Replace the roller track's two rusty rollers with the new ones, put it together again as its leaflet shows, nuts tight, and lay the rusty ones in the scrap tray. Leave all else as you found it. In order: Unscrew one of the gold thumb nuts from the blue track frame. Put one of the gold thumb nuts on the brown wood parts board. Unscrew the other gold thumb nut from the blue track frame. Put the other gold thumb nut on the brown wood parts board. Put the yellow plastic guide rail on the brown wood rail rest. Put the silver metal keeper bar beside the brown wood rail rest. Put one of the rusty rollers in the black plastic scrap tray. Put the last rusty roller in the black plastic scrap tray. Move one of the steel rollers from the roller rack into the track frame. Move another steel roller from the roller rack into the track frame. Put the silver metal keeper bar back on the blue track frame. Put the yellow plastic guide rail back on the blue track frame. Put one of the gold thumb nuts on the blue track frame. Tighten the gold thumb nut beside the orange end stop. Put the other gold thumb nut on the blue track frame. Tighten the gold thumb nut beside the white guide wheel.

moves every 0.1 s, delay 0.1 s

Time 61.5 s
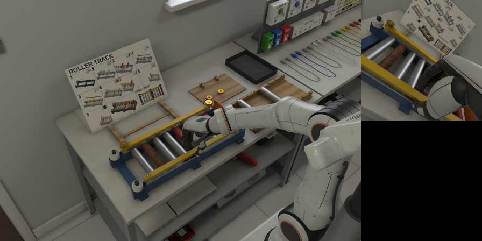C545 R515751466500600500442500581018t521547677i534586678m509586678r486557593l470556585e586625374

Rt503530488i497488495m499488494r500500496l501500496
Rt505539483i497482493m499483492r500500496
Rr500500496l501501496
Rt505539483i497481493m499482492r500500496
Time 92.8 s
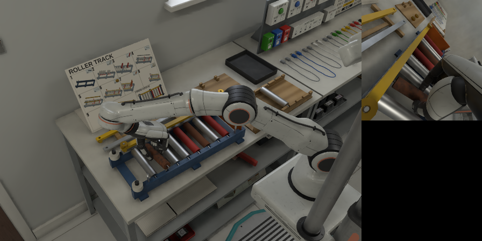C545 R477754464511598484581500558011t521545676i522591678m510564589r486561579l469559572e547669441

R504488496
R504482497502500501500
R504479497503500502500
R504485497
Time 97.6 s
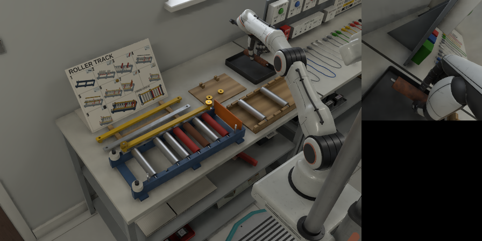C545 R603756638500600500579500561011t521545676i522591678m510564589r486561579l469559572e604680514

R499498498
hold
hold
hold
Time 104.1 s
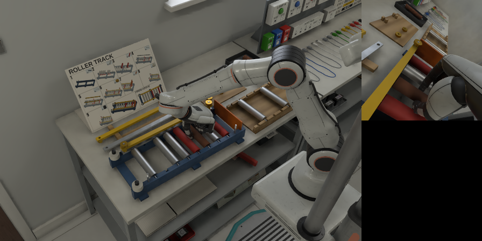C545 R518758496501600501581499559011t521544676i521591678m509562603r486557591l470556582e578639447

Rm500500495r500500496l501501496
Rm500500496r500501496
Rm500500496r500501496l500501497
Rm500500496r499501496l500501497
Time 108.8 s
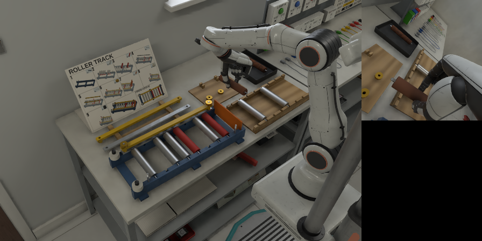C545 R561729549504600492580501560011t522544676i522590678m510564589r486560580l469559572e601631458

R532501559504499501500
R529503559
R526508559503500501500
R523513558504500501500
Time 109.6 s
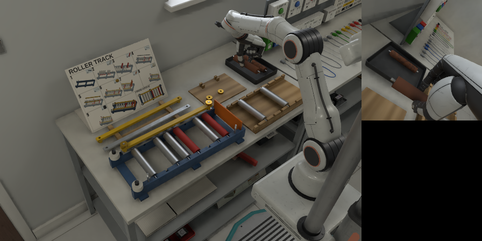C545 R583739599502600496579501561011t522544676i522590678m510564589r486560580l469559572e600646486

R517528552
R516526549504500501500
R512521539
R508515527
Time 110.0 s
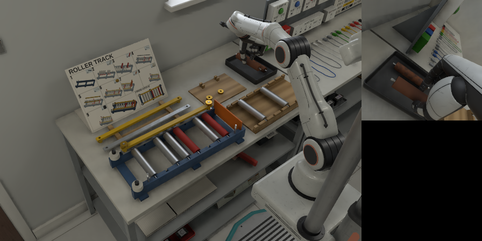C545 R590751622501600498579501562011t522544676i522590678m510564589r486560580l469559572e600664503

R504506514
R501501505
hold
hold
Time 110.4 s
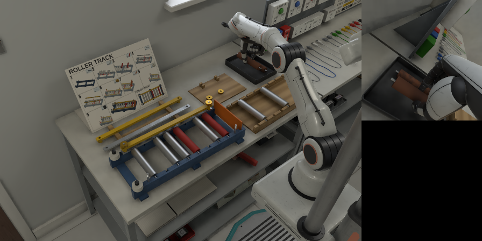C545 R593755630500600499579500562011t522544676i522590678m510564589r486560580l469559572e600672509

hold
hold
R499498499
R498498499
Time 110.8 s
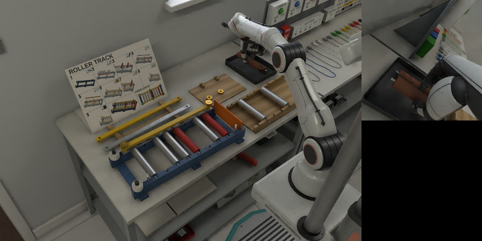C545 R593755630500600500579500562011t522544676i522590678m510564589r486560580l469559572e600672508

hold
hold
hold
R500506497500499501500
R499515496
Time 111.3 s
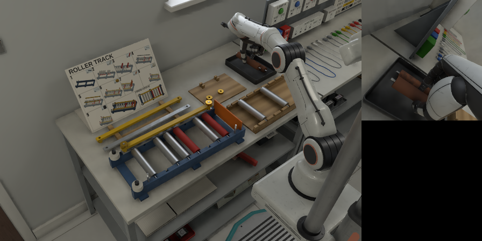C545 R592755630500600500579500562011t522544676i522590678m510564589r486560580l469559572e600672508

R499519496t502528490m500500499r499501499
R499517497
R500512498
R500508498
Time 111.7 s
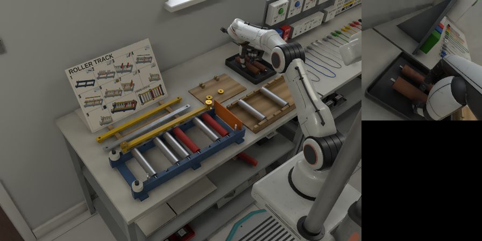C545 R592763629500600500578500562011t521544676i522590678m510564589r485561580l469559572e600673509

R500504498
R500503498t501521493i503478493
R500501499t500507498i501493498
R500500499t500499500i500501500
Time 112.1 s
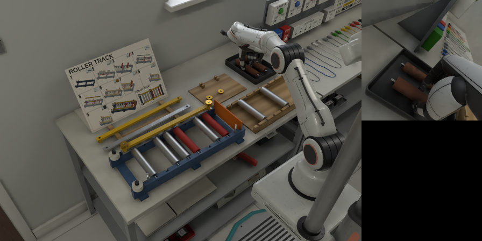C545 R592766629499600500578500562012t521544676i521591678m510564589r485561579l469559572e599673509

Rt500499500i500501500
Rt500499500i500502500
Rt500498500i500502500
hold
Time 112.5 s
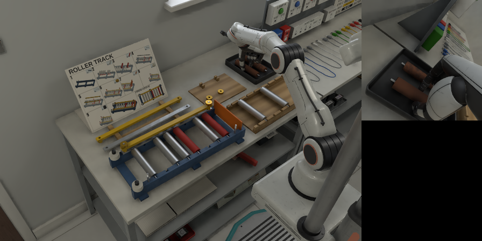C545 R591766629499600500578500562015t521542676i521593678m510564589r485561580l469559572e599674509

hold
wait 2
R501499498
hold
hold
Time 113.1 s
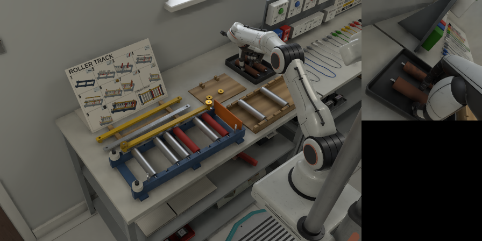C545 R592766629499600500578500562017t521541676i521595678m510564589r485561580l469559572e599673509

hold
R500487499
R503475497t500499500i500499500m500499504r500499502l500499502
R511464490m500498507r500500504
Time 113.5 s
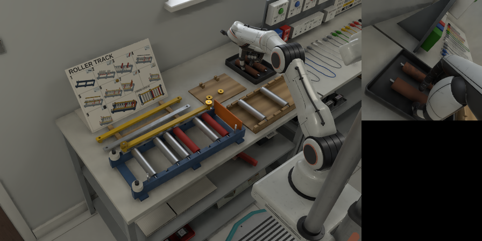C545 R592763629499600500578500562017t521541676i521595678m510564589r485561580l469559572e600673509

R521461483m500497507r500498505l501497507
R527457480m499499509r501496506l501499504
R530455479r500498508l502497505
R529457479m499501506l501498504
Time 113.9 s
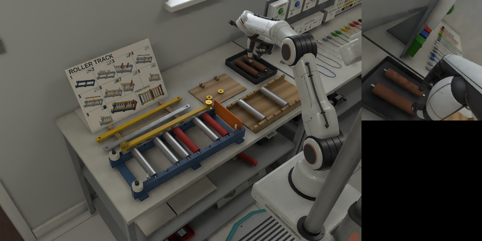C545 R601746622499600501578500562016t521540676i521594678m509561599r486557587l469557578e604659501

R527461480499500499500m500500503r500501505l501498504
R520470484m500500503r500500503
R514479489m500501503l500500502
R508490494r500500501l500501502
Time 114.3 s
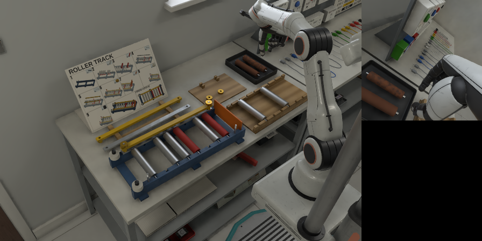C545 R611731615500600501578500563016t521540676i522594678m509561603r486557593l470554583e610647491

Rr500500501
R500499499m500500501
hold
hold
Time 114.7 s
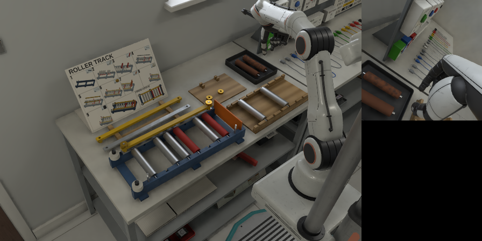C545 R612730614500600500578500563017t521540676i522594678m509562605r486557594l469555585e611646490

hold
B499502500
B495510500
B490521500
B484532500
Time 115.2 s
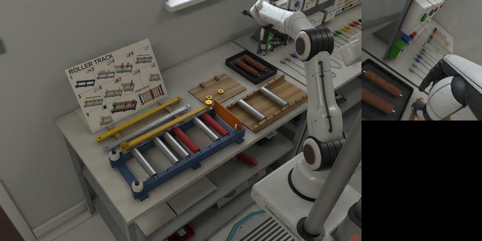C545 R611730612500600500578500562017t521540676i522594678m509562605r486557594l469555585e610646488

B480540500
B477547501
B474554501
B472557500
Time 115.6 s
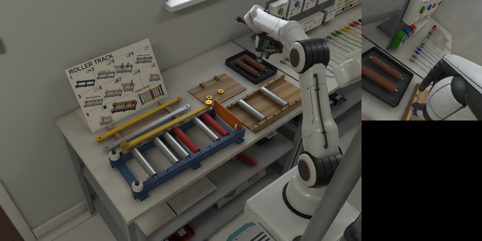C545 R601730593500600500578500563017t521540676i522594678m509562605r486557594l469555585e602646472

B471558500
B471559500
B473555501
B475550501
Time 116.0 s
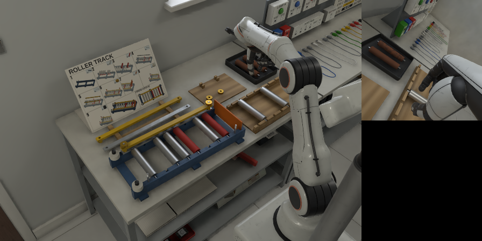C545 R588730568500600500578500563017t521540676i522594678m509562605r486557594l469555585e589646447

B478543500
B482536500
B487526500
B493515500
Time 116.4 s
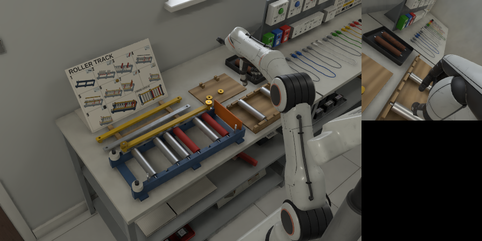C545 R578730550500600500578500563017t521540676i522594678m509562605r486557594l469555585e578646428

hold
hold
hold
hold
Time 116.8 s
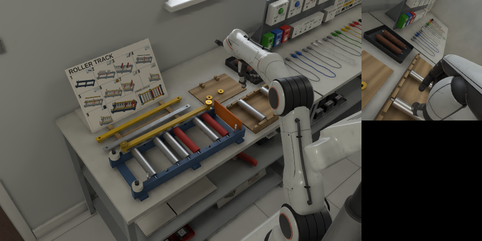C545 R577730548500600500578500563017t521540676i522594678m509562605r486557594l469555585e576646424

hold
Rt500499500i500501500
Rt500491502i500511502m499500509
Rt500473504i502526503m498507535
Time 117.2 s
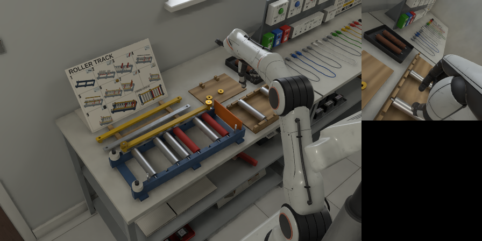C545 R577730548500600500578500563018t521539677i522595678m509562606r486557594l469555585e577646424

Rt500458501i505539501m497541562
Rt501456497i510540497m499573559
Rt501471495i508526496m502567534
Ri507513497m502548508
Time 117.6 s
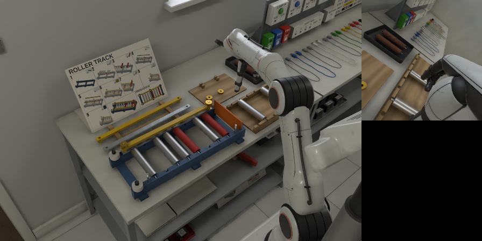C545 R577730548500600500578500563116t521492677i529641679m507616676r486557594l469555585e577646424

Rt500496499i503504499m502522500
hold
hold
R501504497t500504501i500495501m500495500
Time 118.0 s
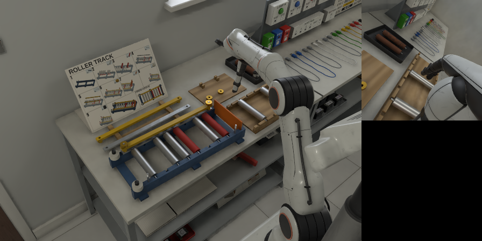C545 R577730548500600500578500563136t521484675i534648677m509649678r486557594l469555585e577646424

R502510495501500499500t500509501i500489501m500489500
R503512494502500498500t500514501i500487500m500488500
R503511494t500513500i500489500m500488500
R504512494501500498500t500512500i500489500m500488500
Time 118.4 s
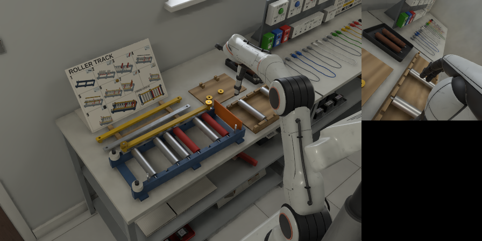C545 R578734547502600502578498563118t522497677i534635678m509637678r486557594l469555585e577645423

R506513494501500498500t500512500i500488500m500488500
R506516493502500498500t500514500i500489500m500488500
R505517492502500498500t500512500i500489500m500488500
R505518491502500498500t500511500i500488500m500488500
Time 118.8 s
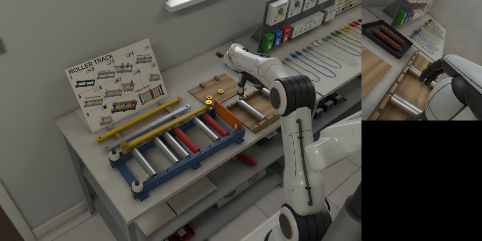C545 R580741544504600504578494563087t522513677i534621678m509622678r486557594l469555585e577645422

R505518491502501498500t500510500i500488500m500488500
R505517492502501498500t500509500i500488500m500488500
R504514494501500498500t500509500i500488500m500488500
R503511495t500509500i500488500m500488500
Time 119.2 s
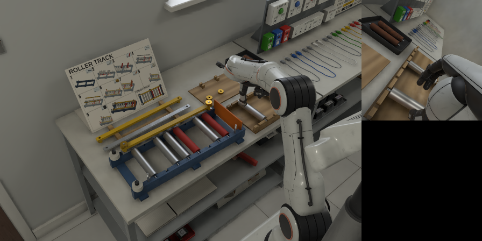C545 R582749541507600506578490562059t522525677i534605678m509606678r486557594l469555585e577644421

R503509495501500499500t500509500i500494500m500495500
R503508495t500499500i500499500
R502507496501500499500t500506499i500495499m500496499r500500498l501500499
R502504498t500501500i500499500m500498500r499500500l501500500
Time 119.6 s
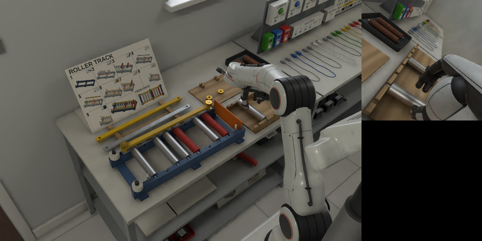C545 R584753540509599507578489562045t522531677i534598678m509598678r486557594l470555585e576644422

Rt500504500i500499500r500500501
Rt500503500i500499500m500498500r500500501
Rt501515497i499493498m500493498r500501497l500501497
R500500499t500501500i500499500m500499500r500500499l500501500
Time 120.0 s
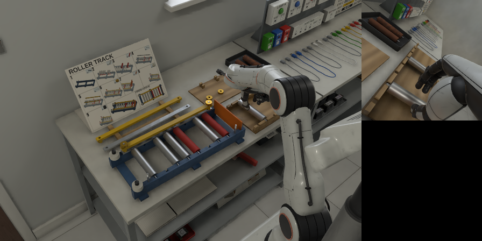C545 R584754540509599508577488562037t522537676i534594678m509595678r486557594l470555585e576644422

R500506501t499498501i500503501m500503501r500500501l500500501
R500513503500501499500
R501517502r500500501
R500516501
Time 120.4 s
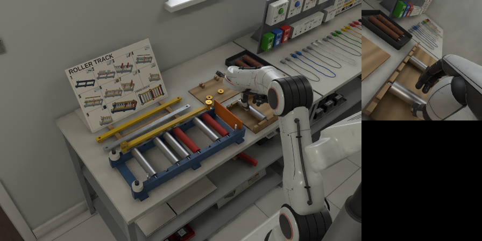C545 R584758541510599507578488561037t521537677i533595678m509596678r486557594l470556585e576646424

R500512500
R500508500
R501504499
R501501499
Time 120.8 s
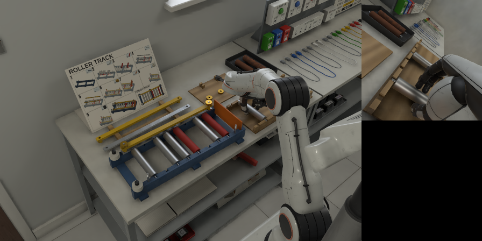C545 R584763541510599507578488561037t521537677i533596678m509596678r486557594l470556585e575649427

R501500499
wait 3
Rt500504500i500496500m500497500
R500500499t500506500i500494500m500491500
Rt500506500i500494500m500494500
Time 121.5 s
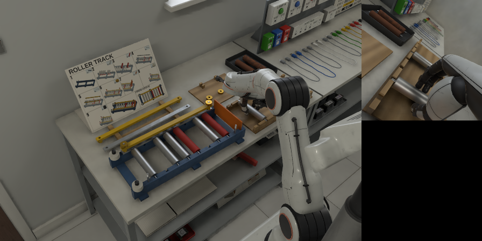C545 R584764541510599507578488561036t521538677i533595678m509595678r486557594l470556585e575649427

Rt500505500i500499500m500500499
R499499499t500506498i500496498m500496498r500500499l501500499
Rt501516495i499491497m500491496r500500496l501500497
Rt502525492i498485496m499485495l501500496
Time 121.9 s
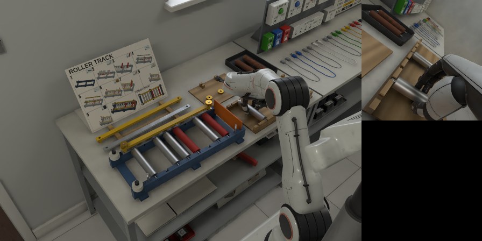C545 R584764541510599507578488561029t521542677i534592679m509592678r486557594l470556585e575649427

Rt503527491i498484496m499485495r500500496l501501496
Rr500500496l501501496
Rt503527491r500500496
Rr500501496l500501497
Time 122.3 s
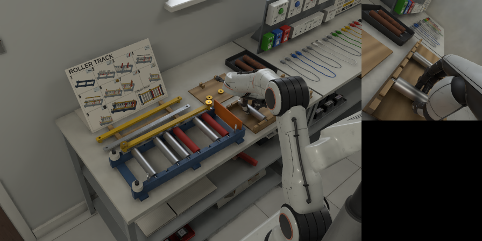C545 R584764541510599507578488561026t521543676i534590678m509591678r486557589l470557580e575649427

Rr500501496l500501497
hold
R499496499r499501496l500501497
R498485497
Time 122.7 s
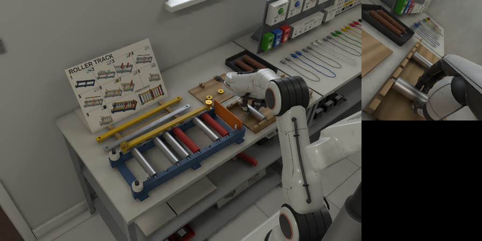C545 R584764541510599507578488561026t521544676i534590678m509591678r486558584l470558576e575649427

R495471492
R484462479499500499500r500502498l500501498
R473461465498501498500
R465462458497501498500
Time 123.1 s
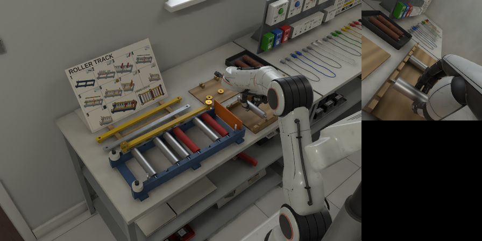C545 R581754537510599507578487561026t521543676i534590678m509590678r486559581l469559573e575644421

R464464457496500498500
R464469457495500498500
R461471455495501498500
R459477456495501498500
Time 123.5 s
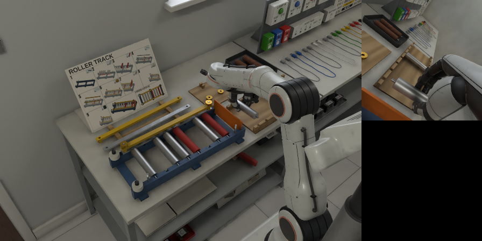C545 R566739519514599504578487561026t521543676i534590678m509590678r486560580l469559572e572636406

R456483457495501497500
R452490459494501497500
R448496461494501497500
R447500464494500497500
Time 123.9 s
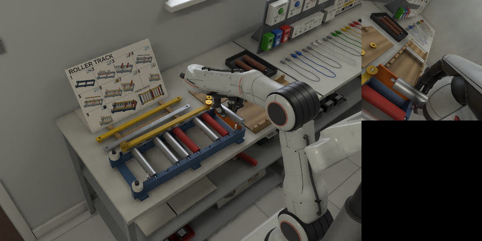C545 R547732501518598499578486561025t521543676i534590678m509590678r486560580l469559572e568633399

R446500467494500498500
R445500469494501498500
R443500469494501498500
R442500469494501497500
